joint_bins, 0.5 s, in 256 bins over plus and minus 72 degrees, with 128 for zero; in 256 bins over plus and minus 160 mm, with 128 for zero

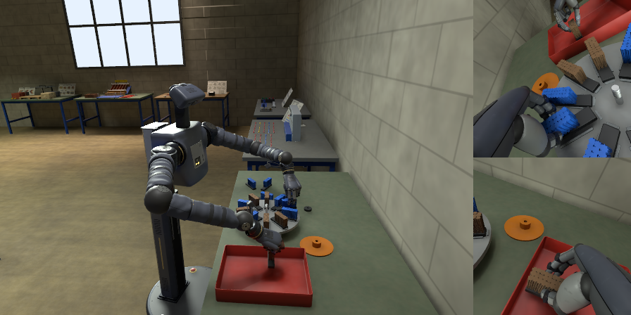R joints 83 65 -108 99 -93 25 -152, 551 -262 891, -8 37 -93, 98 20 -1, 17, tips 15 30 124, 24 62 125, 7 62 125, -10 43 56, -22 42 51. L joints 59 39 -63 95 74 -61 -12, 562 98 925, 0 0 -100, -50 86 0, 17, tips 14 -31 124, 23 -63 125, 5 -63 125, -10 -42 56, -22 -42 51. Torso joints 719. Base. Camera 761 -1270 1645, -31 89 -33, 95 32 -3

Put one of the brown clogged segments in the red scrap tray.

122 123 123 122 128 118 126 5 128 129 127 128 128 128 128 128 128 128 128 128 128 128 128 128 128 128 128 128 128 128 5 128 128 128 128 128 128 128 128 128 128 128 128 128 128 128 128 128 128 128
